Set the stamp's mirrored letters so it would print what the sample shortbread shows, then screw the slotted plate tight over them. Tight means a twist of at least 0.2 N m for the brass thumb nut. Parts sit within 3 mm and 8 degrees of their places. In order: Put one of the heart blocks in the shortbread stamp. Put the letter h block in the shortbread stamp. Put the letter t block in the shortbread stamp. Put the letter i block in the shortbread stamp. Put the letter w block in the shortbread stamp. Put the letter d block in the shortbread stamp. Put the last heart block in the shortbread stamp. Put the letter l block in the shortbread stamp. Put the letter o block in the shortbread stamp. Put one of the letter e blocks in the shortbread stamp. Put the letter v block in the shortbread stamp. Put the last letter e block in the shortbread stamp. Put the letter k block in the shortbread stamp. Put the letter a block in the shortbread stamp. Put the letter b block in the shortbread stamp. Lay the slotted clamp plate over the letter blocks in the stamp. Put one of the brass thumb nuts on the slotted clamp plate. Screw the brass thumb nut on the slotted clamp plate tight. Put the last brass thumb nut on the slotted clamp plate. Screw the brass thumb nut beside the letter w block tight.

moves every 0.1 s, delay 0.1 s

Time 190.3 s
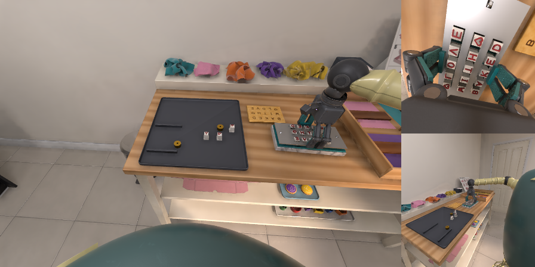C547 R596617361500600500512500599106e668554266

R499505500
R499504501
hold
hold
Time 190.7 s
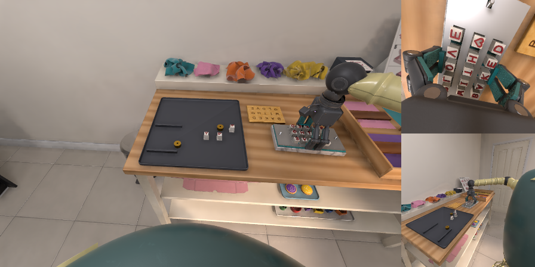C547 R596618361500600500512500599106e668554266

R500499500500500500500
R500500500500500500514
hold
hold
hold
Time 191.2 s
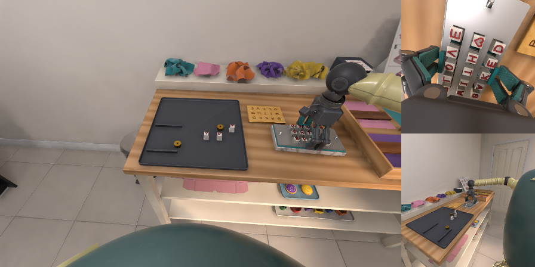C547 R596619361500600500512500599112e668554266

R499499500
R499493500
R500486500e500497499
R500479500e499495500
R496476500500499500500
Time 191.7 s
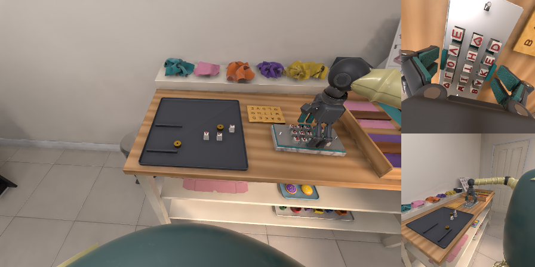C547 R596613361500600500512500599112e668553265

R480472504500494500500
R463471508500487500460
R448481512500476500460e478488538
R439492513500468500460e474495545
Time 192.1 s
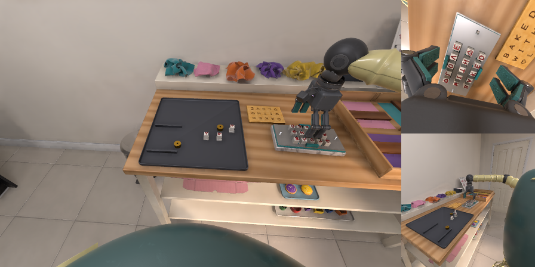C547 R582602365500600500491500600096e662547275

R436499513500464500460e471500548
R436499513500463500462e468498547
R436499512500463500500e465498546
R437500511500463500500e463502545
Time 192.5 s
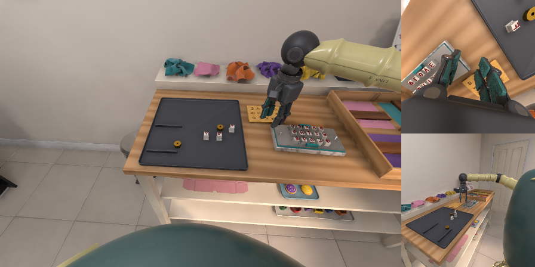C547 R554602370500600500440500580034e648546296

R437501512500463501500
R437503512500464501500
R440509511501468500500
R446516510501475500500e461511534
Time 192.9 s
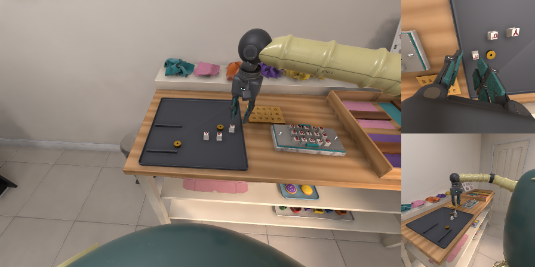C547 R524605376501600500406501534034e630547315

R464520507500485501500
R482520503500494501500
R495512500501499501500
R498505500
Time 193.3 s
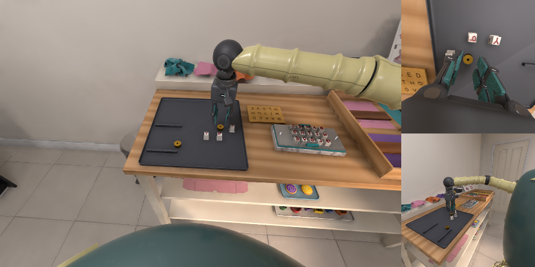C547 R516611377500600499403500525034e622552321

hold
R500500500500500500500
R502501500
R501509500
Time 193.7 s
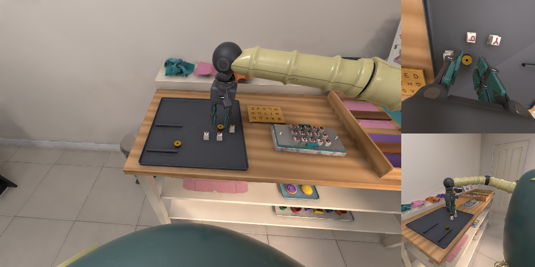C547 R516612377500600500403500525034e623552321

R501518501
R500520501
R500517500
R500509500
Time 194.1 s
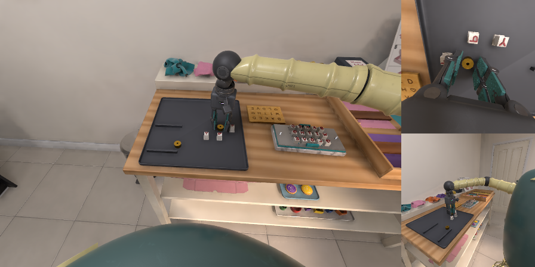C547 R517619378500600500403500525034e623556322

R500502500500500500476
hold
hold
hold
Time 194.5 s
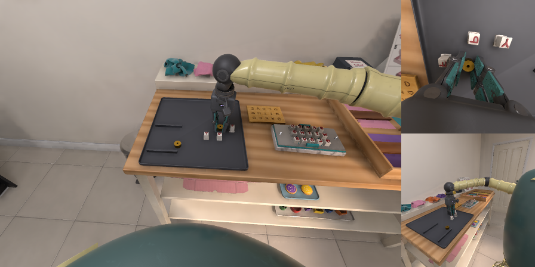C547 R517620378500600500403500525022e623556322

R500499500
R500490500
R502478499
R512465497500496500500e509486491
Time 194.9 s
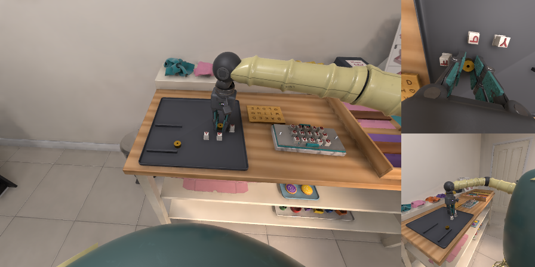C547 R517615377500600500403500525022e623553321

R525459494500491500500e521486482
R544471490500484500500e532492473
R556487486500477500500e542503465
R562497485499473500500e544508461
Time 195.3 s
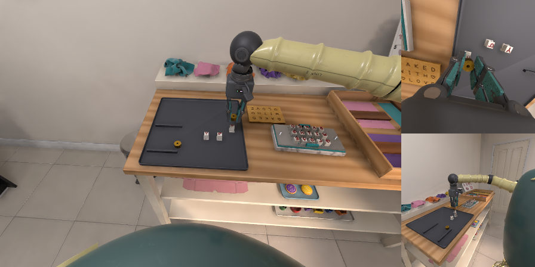C547 R534603373499600501400499502022e637550310

R562500485499473499500e542508459
R561501484500474499500e540511457
R559503485500475499500e537512457
R550507488499483499500e528509464
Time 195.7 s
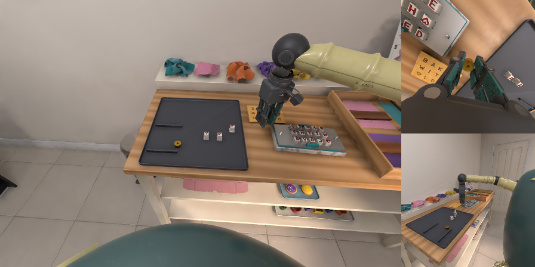C547 R561604367499600501407500463022e654555291

R538511491499491499500e520510473
R520513495e511508485
R506513498e504505495
R500509500e500505501
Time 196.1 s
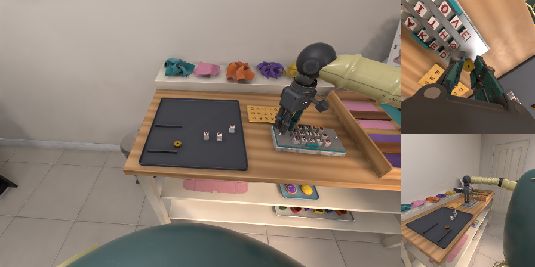C547 R571609364500600500410500456022e660558284

R499502501500500500500e500501500
hold
hold
hold
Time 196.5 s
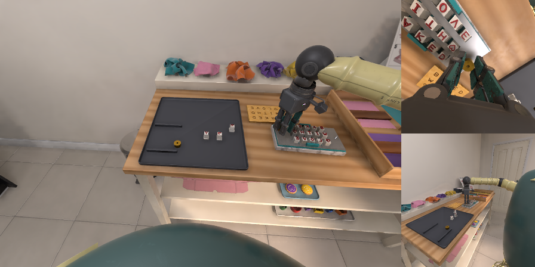C547 R571609364500600500410500456022e660558284

R500501500
R500502499
R500503499
R500503500
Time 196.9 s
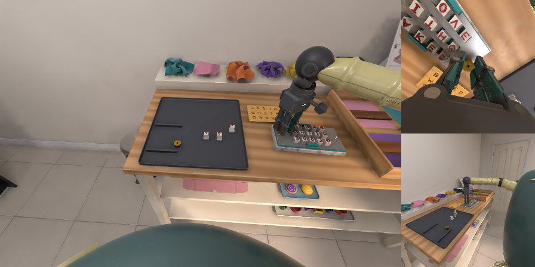C547 R571610364500600500410500456022e660559283

R500504500
R499505500
R499505500
R499503500
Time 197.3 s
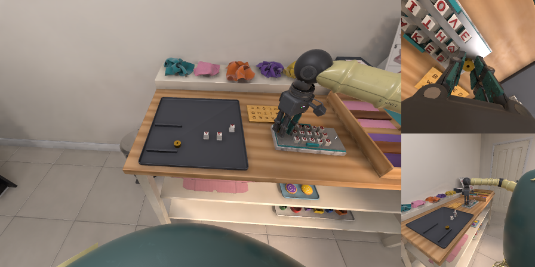C547 R571612364500600500410500456022e660560283

R500502500
R499499500
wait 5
R499499500500521500500
R499499500500542500500
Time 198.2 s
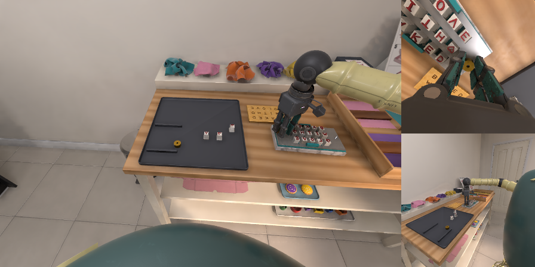C547 R571612364500600500409500459022e660559283

R499499500500549500500e500495499
R499499500500550500500
R499499500500550500500e500495499
R499499500500550500500
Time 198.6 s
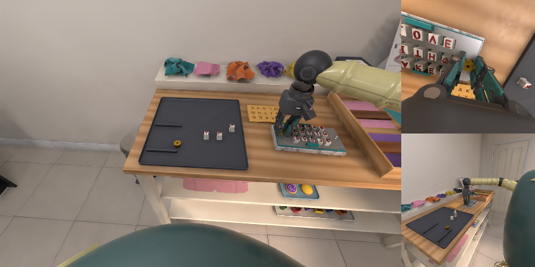C547 R571612364500600500405500532022e660556283

R499499500500550500500e500495499
R499499500500550500500
R499499500500550500500e500495499
R499499500500550500500
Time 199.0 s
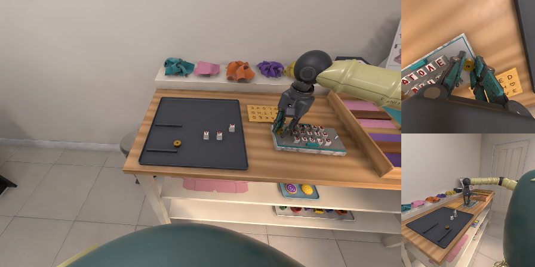C547 R571612364500600500453500588022e659554283

R499499500500550500500e500495499
R499499500500550500500
R499500500500550500500
R499500500500550500500e499495500
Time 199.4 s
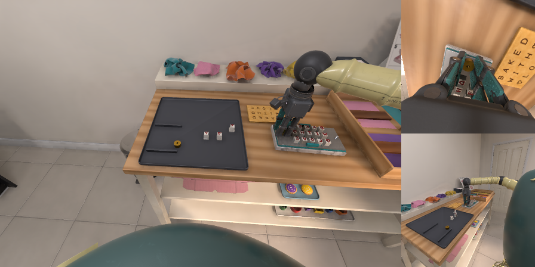C547 R571612364500600500535500594021e659551282

R499500500500550500500
R499500500500550500500
R499500500500550500500e499494499
R499500500500550500500
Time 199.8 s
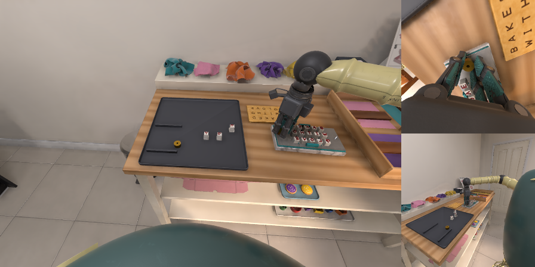C547 R571612364500600500585500552021e659548282

R499500500500551500500
R499500500500550500500e499495500
R499500500500550500500
R499500500500550500500
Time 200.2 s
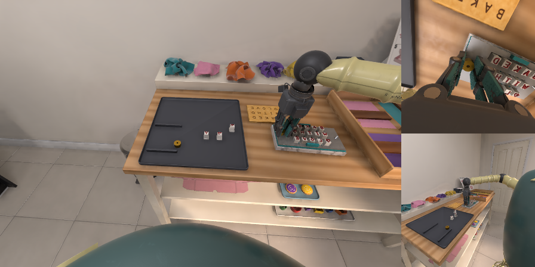C547 R571612364500600500598500479021e658545282

R499500500500550500500e498491499
R499500500500550500500
R499500500500550500500e498493500
R499500500500551500500
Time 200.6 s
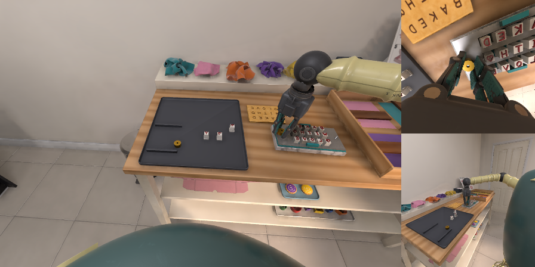C547 R571612364500600500556500417021e657541282

R499499500500552500500e498492499
R499500500500553500500
R500500500500551500515
R500500500500535500507e499494499
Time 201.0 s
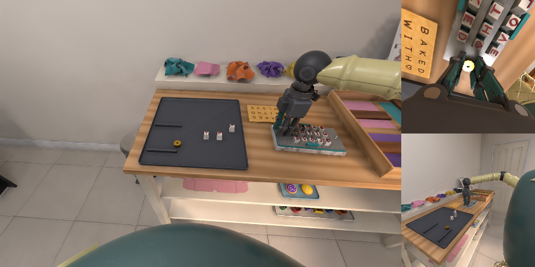C547 R571612364500600500482500402022e656536281

R500499500500512500500
R500500500500485500500
R500500500500462500500
R499500500500451500500e503511501
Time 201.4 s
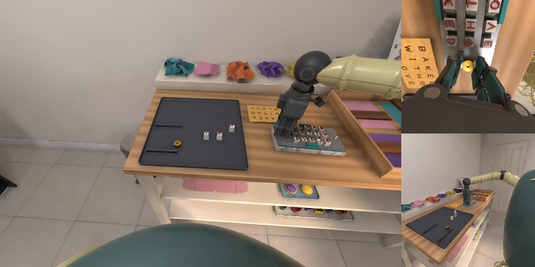C547 R571612364500600500479500402029e656538281

R500499500500448500500
R500500500500448500500e503512501
R500500500500448500500
R499500500500448500500
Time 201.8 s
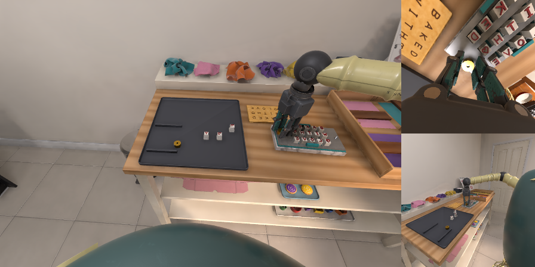C547 R571612364500600500554500416029e658542281

R499500500500448500500e502509501
R499500500500449500500
R500500500500448500500
R500500500500448500500e502510501
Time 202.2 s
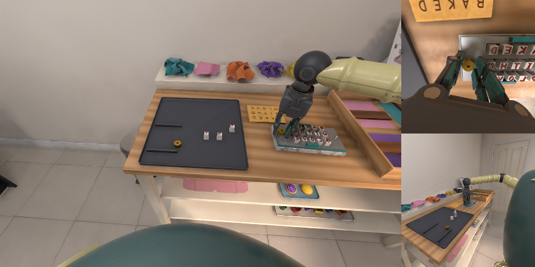C547 R571612364500600500598500478029e658545282

R499500500500448500500
R499500500500448500500
R499500500500449500500e501508501
R500500500500448500500
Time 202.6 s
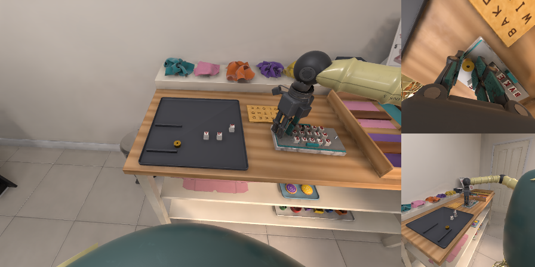C547 R571612364500600500584500554029e659549282

R500500500500448500500
R500500500500449500500e501507501
R499500500500449500500
R500500501500448500500e501508501
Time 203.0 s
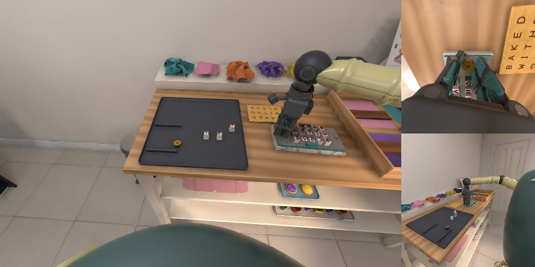C547 R571612364500600500522500598029e659552283

R500500500500448500500
R500500500500448500500e501509501
R499499500500449500500
R499500500500448500500
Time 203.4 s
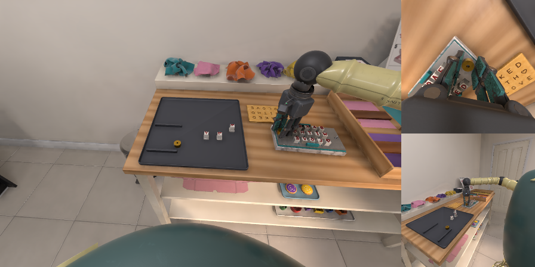C547 R571612364500600500447500585029e660555283

R500500500500448500500e500505501
R500500500500448500500
R500500500500449500500e501506500
R499500500500448500500
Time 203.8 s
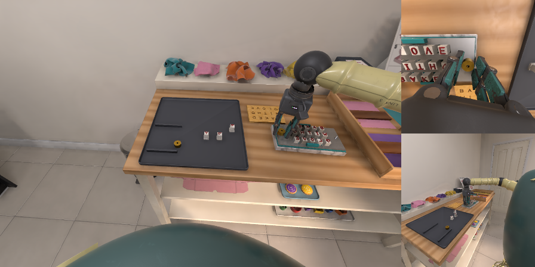C547 R571612364500600500403500523029e660557283

R499500500500448500500e501508501
R500499500501449500500
R500500499500458500500
R500500499500478500500
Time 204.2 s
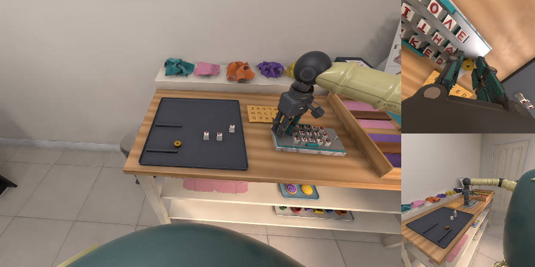C547 R571613364500600500414500449029e660560283

hold
hold
R499500500
hold
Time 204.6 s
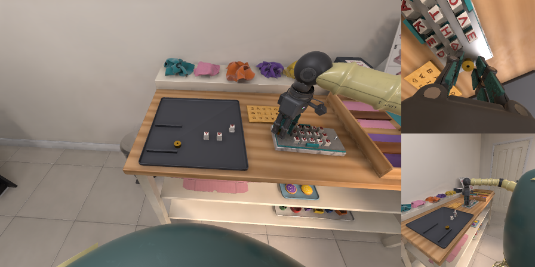C547 R571613364499600500420500439029e660560283

R500500500500500499488
R500500500
R499500500500500500500
hold
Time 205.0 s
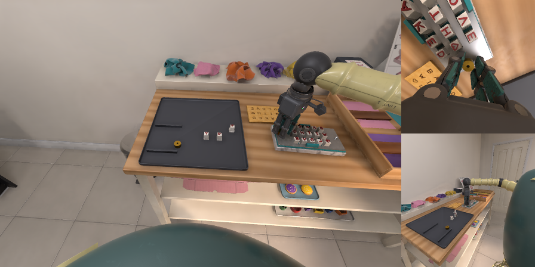C547 R571613364500600500420500439022e660560283

R499500500500510500500
R499500500500530500493e500501500
R499500500500546500500
R499500500500552500504
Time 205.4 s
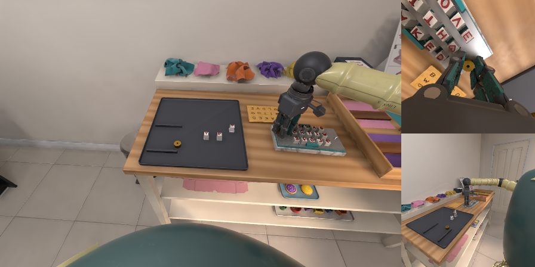C547 R571612364500600500406500465022e660559283

R499500500500552500500e500494499
R500500500500552500500
R500500500500552500500e500496499
R499500500500552500500
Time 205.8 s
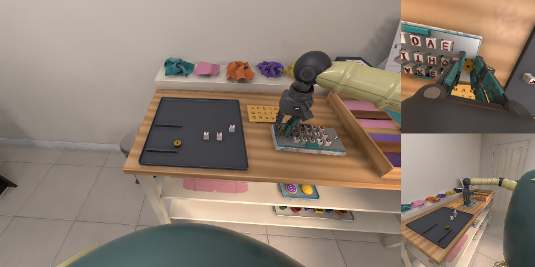C547 R571612364500600500414500551022e660556283

R499500500500552500500
R499500500500552500500e500495499
R499500500500551500500
R499500500500552500500e500495499
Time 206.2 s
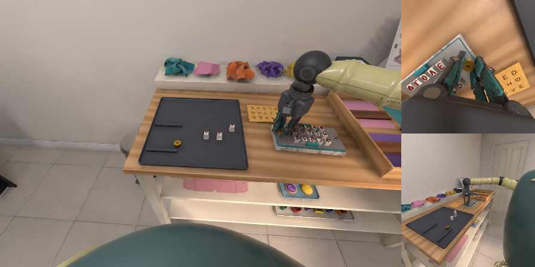C547 R571612364500600500466500594022e659553283

R500500500500552500500
R499500500500552500500e500495499
R499500500500551500500
R499500500500551500500
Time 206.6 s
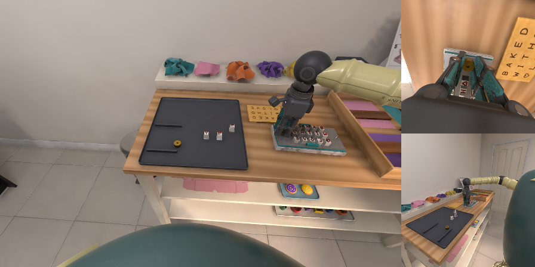C547 R571612364500600500542500591022e659551282

R499500500500552500500e499493499
R499500500500552500500
R499500500500552500500e499495500
R499500500500552500500
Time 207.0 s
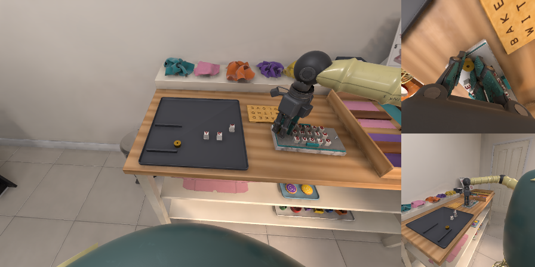C547 R571612364500600500594500535022e659548282

R499500500500551500500
R499500500500552500500e498494500
R499500500500552500500
R499500500500552500500
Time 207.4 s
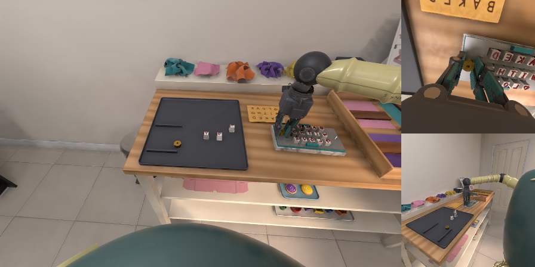C547 R571612364500600500591500459022e658544282

R499500500500552500500e498493500
R499500500500551500500
R499500500500552500500
R499500500500552500500e498492499
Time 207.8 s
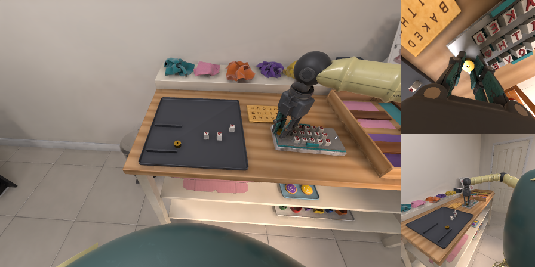C547 R571613364500600500535500406022e657540281

R499500500500552500500
R499500500500548500515
R499500500500530500507
hold
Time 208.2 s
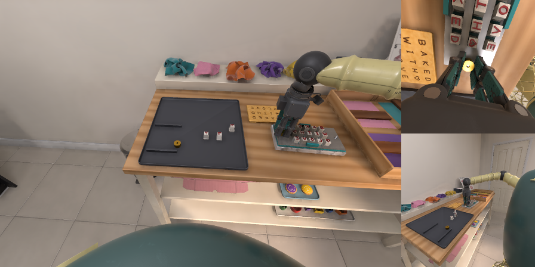C547 R571612364500600500462500407034e656536281

hold
R501500500500496500500
R500500500500478500500e502508501
R499500500500459500500
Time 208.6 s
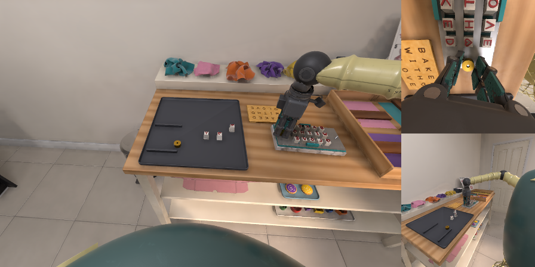C547 R571612364500600500467500405029e656537281

R500500500500450500500e503511501
R500499500500448500500
R500500500500449500500
R500500500500449500500e502510501
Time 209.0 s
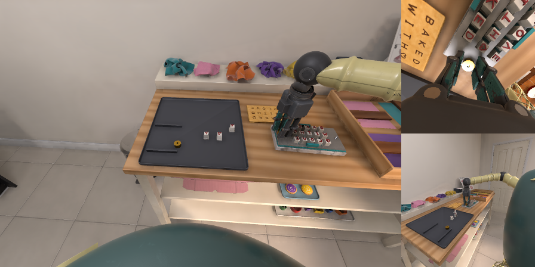C547 R571613364500600500540500408029e657541281

R499500500500448500500
R499501500500448500500e502509501
R499500500500448500500
R500499500500448500500e502510501
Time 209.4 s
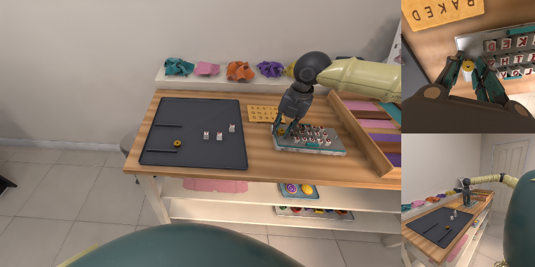C547 R571613364500600500593500463029e658545282

R500500500500448500500
R500500500500448500500
R500500500500448500500e501508501
R499500500500449500500
